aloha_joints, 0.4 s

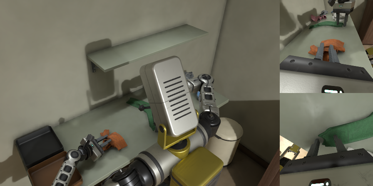R joints 95 54 -92 135 -90 92 25, 319 -178 15, 6 -4 -100, 83 -56 8, 48. L joints 45 72 -58 124 136 -32 87, 380 102 60, 20 -94 -28, -91 -8 -40, 17. Torso joints 222. Base. Camera -303 468 917, 61 -52 -60, -65 -76 0
[0.777, 1.257, -1.010, 2.164, 2.372, -0.556, 1.521, 0.16, 1.666, 0.936, -1.603, 2.354, -1.570, 1.597, 0.441, 0.43, 0.222, 0.000, 0.000, 0.000]

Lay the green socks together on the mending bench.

[0.778, 1.256, -1.011, 2.163, 2.371, -0.556, 1.523, 0.16, 1.660, 0.939, -1.606, 2.351, -1.578, 1.593, 0.435, 0.40, 0.222, 0.000, 0.000, 0.000]
